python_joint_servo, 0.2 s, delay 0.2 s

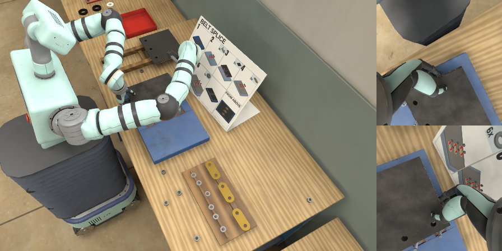R joints 102 45 -77 72 146 -124 76, 534 -139 915, -73 -22 -64, 62 18 -77, 12, tips 12 27 104, 18 52 105, 3 52 105. L joints 116 17 -77 111 126 -112 -8, 356 -71 917, 73 22 -64, 62 18 77, 12, tips 12 -29 103, 18 -54 105, 2 -53 105. Torso joints 157. Base. Camera 167 -882 1887, 28 48 -83, 87 -50 0
right.servo_j([1.779, 0.791, -1.338, 1.265, 2.556, -2.171, 1.334])
right.gripper.move(0.012)
right.move_thumb(0.012, 0.027, 0.104)
right.move_index(0.018, 0.052, 0.105)
right.move_middle(0.003, 0.052, 0.105)
left.servo_j([2.028, 0.291, -1.339, 1.936, 2.202, -1.954, -0.144])
left.gripper.move(0.012)
left.move_thumb(0.012, -0.029, 0.103)
left.move_index(0.018, -0.054, 0.105)
left.move_middle(0.002, -0.053, 0.105)
torso.move(0.157)
base.move(0.000, 0.000, 0.000)

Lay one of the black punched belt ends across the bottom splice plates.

right.servo_j([1.768, 0.794, -1.332, 1.278, 2.535, -2.155, 1.329])
right.gripper.move(0.000)
right.move_thumb(0.014, 0.042, 0.099)
right.move_index(0.017, 0.042, 0.102)
right.move_middle(0.003, 0.046, 0.103)
left.servo_j([2.015, 0.289, -1.342, 1.939, 2.190, -1.948, -0.146])
left.gripper.move(0.000)
left.move_thumb(0.014, -0.042, 0.099)
left.move_index(0.017, -0.043, 0.102)
left.move_middle(0.003, -0.045, 0.101)
